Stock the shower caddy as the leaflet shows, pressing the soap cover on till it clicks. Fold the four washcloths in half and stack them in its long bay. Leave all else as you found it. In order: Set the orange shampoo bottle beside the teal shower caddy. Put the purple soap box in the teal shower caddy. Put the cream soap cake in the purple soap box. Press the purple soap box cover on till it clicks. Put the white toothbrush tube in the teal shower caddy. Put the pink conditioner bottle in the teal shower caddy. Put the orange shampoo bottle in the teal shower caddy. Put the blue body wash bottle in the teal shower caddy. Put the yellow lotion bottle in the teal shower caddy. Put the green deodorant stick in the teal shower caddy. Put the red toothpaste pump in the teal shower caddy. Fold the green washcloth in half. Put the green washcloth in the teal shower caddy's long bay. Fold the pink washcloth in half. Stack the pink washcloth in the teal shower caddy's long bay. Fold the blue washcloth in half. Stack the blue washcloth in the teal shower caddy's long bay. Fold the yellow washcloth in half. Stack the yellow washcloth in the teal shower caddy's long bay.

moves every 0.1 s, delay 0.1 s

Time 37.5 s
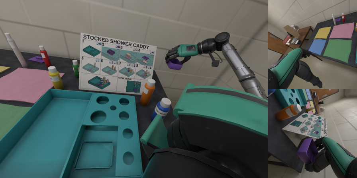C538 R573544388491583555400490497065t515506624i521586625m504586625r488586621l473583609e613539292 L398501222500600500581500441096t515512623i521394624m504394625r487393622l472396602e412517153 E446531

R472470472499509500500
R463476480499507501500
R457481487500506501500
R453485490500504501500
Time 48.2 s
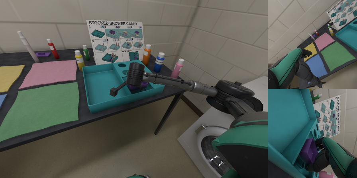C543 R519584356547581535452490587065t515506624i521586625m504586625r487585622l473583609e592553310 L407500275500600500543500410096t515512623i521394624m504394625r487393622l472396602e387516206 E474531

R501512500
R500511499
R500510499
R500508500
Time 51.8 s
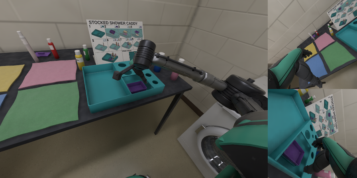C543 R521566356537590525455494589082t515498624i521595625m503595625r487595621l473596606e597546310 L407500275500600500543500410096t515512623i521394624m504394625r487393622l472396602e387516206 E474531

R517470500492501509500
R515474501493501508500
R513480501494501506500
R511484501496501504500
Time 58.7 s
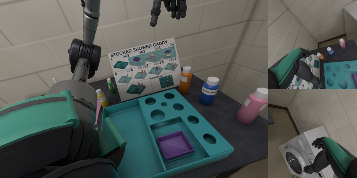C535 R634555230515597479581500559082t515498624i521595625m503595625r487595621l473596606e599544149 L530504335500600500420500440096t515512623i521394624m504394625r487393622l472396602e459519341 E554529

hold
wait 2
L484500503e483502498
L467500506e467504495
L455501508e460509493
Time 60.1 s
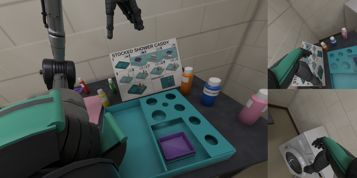C535 R634555230515597479581500559082t515498624i521595625m503595625r487595621l473596606e599544149 L497506343500600501419501441096t515512623i521394624m504394625r487393622l472396602e430528333 E554529

L489501504
L492500503
L496500501
L498500500
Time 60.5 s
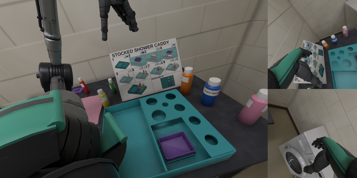C535 R634555230515597479581500559082t515498624i521595625m503595625r487595621l473596606e599544149 L493507345500600502419501441096t515512623i521394624m504394625r487393622l472396602e428530332 E554529

hold
hold
L486508505501500500500
L473516511502501499500
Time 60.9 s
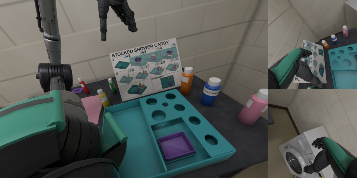C535 R634555230515597479581500559082t515498624i521595625m503595625r487595621l473596606e598544149 L490508345500600502419501441096t515512623i521394624m504394625r487393622l472396602e426531331 E554529

L464520517502501498500
L460522520502501498500
L460523522502502499500
L462523523502502499500
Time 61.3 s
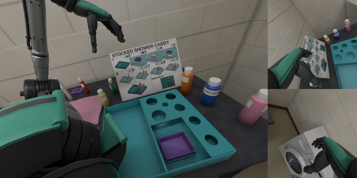C535 R634555230515597479581500559082t515498624i521595625m503595625r487595621l473596606e599544149 L475517354503600505418505443096t515512623i521394624m504394625r487393622l472396602e413540319 E554529

L462523525502501499500
L462522526503501499500
L463521527503501499500
L464521528503501498500
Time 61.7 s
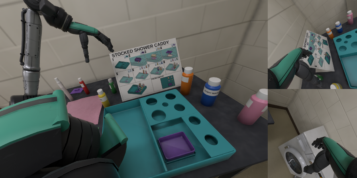C535 R634555230515597479581500559082t515498624i521595625m503595625r487595621l473596606e599544149 L459527365505600508417509445096t515512623i521394624m504394625r487393622l472396602e406547308 E554529

L465520530502501499500
L466518531501502500500
L467517533501502501500
L469516535
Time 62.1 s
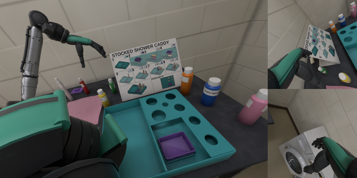C535 R634555230515597479581500559082t515498624i521595625m503595625r487595621l473596606e599544149 L444535378506599510415510448096t515512623i521394624m504394625r487393622l472396602e405548306 E554529

L474518537501501501500e505496511
L479520540502502501500e509495516
L484521542501502502500e512492519
L488522543501501503500
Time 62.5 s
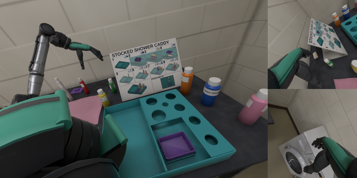C535 R634555230515597479581500559082t515498624i521595625m503595625r487595621l473596606e599544148 L434543395505599511414510450096t515512623i521394624m504394625r487393622l472396602e408545312 E554529

L491524542501501503500
L492526540501502502500
L495531537501501502500
L500535534
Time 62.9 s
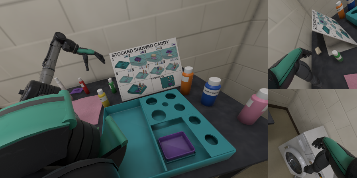C535 R634555230515597479581500559082t515498624i521595625m503595625r487595621l473596606e599544149 L430555412503599511413508452096t515512623i521394624m504394625r487393622l472396602e415540322 E554529

L509537529500500501500
L517538526
L524538523
L528536521501500500500
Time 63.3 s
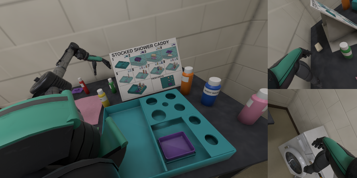C535 R634555230515597479581500559082t515498624i521595625m503595625r487595621l473596606e599544148 L435572423502599510413506452096t515512623i521394624m504394625r487393622l472396602e423538328 E554529

L532532518
L534527516
L533521514
L531516511
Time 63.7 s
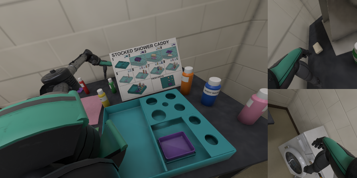C535 R634555230515597479581500559082t515498624i521595625m503595625r487595621l473596606e599544148 L448584430502599510413506452096t515512623i521394624m504394625r487393622l472396602e430537334 E554529

L527512508
L522509506
L513504504
hold
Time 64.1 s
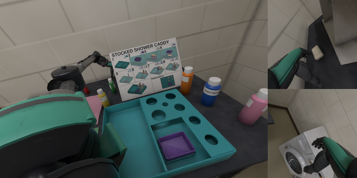C535 R634555230515597479581500559082t515498624i521595625m503595625r487595621l473596606e599544148 L457588433502599511413507452096t515512623i521394624m504394625r487393622l472396602e435537336 E554529

hold
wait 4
L500499500
hold
hold
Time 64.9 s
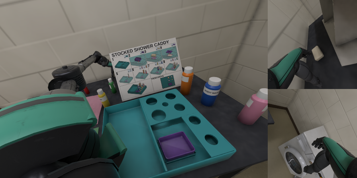C535 R634555230515597479581500559082t515498624i521595625m503595625r487595621l473596606e599544149 L457588433502599511413507452096t515512623i521394624m504394625r487393622l472396602e435537336 E554529

hold
L507501502
L514503503
L520504504499500500500
L522504505
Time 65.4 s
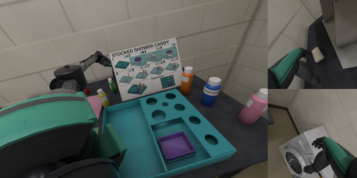C535 R634555230515597479581500559082t515498624i521595625m503595625r487595621l473596606e599544149 L461589434502599511413507452096t515512623i521394624m504394625r487393622l472396602e438537338 E554529

L523504505499501499500
L522505505
L521504504
L519504503e511498503
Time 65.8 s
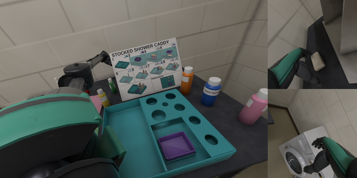C535 R634555230515597479581500559082t515498624i521595625m503595625r487595621l473596606e599544149 L471591436503600509412507453096t515512623i521394624m504394625r487393622l472396602e445538340 E554529

L513507502
L508509502
L503511501
L501509501
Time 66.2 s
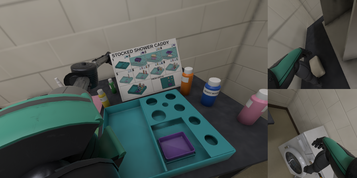C535 R634555230515597479581500559082t515498624i521595625m503595625r487595621l473596606e599545149 L476594437503600509412507453096t515512623i521394624m504394625r487393622l472396602e449539342 E554529

L500505500
L500502499
hold
hold
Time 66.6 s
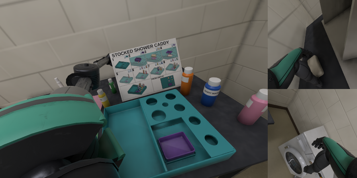C535 R634555230515597479581500559082t515498624i521595625m503595625r487595621l473596606e599544148 L476597437503600509412507453096t515512623i521394624m504394625r487393622l472396602e449539342 E554529

Lt500498501i500502501m500503500r500503500l500502501
Lt500496501i500505501m500505500r500505500l500503502
Lt500496501m500505500r500505500
Lt500494501i500506501m500505500r500505500
Lt500494500i500505500m500505500r500505500l500503502
